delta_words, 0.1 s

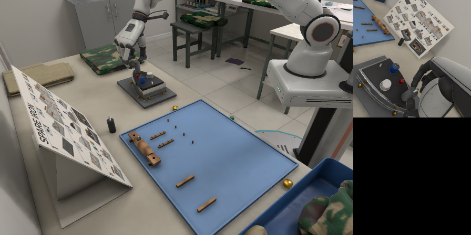R -192 452 963, 0 100 0, -56 0 -83, 15, tips 22 40 154, 28 91 156, 9 64 99, -14 59 87, -31 58 79. Base. Camera 551, -1 61 79, 100 2 0

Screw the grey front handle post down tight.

R right 0 close 8t486506500i513494500m500500500r500500499l501500500 B500500500
